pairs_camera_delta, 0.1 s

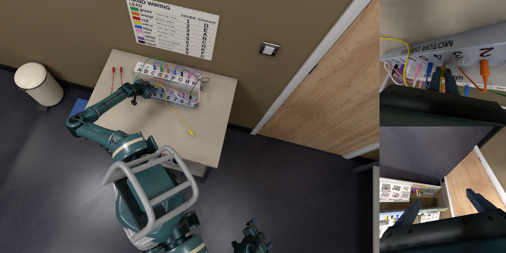R 341 488 1158, 60 -5 80, -47 -83 30, 110. L -204 -222 1441, 52 -18 84, -65 -72 25, 12. Base. Camera 1344, 3 -35 -93

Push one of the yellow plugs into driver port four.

L: position x=+0 y=+1 z=+3 grip=-12 | base forward=+0 left=+0 turn_left=+0.0
